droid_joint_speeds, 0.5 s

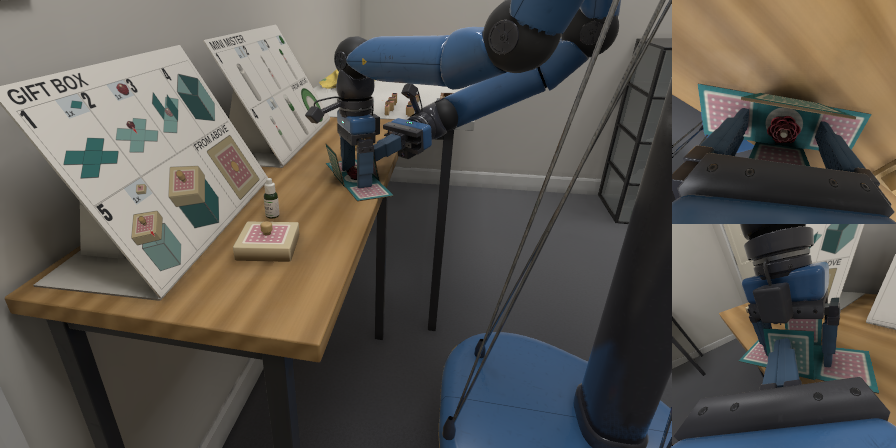R joints 7 -13 75 95 -61 63, 422 -60 51, 56 81 -16, 82 -57 0, 0. L joints -33 17 70 0 -87 -116, 458 -35 14, -1 0 -100, 50 -86 0, 94. Torso joints 765. Base. Camera 276 847 354, 22 -86 -45, -97 -24 -2

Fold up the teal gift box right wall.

[-0.03, 0.12, -0.11, -0.04, -0.07, 0.01, 1.00, 0.00, 0.00, 0.00, 0.00, 0.00, 0.00, 0.00, 0.000, 0.000, 0.000, 0.000]
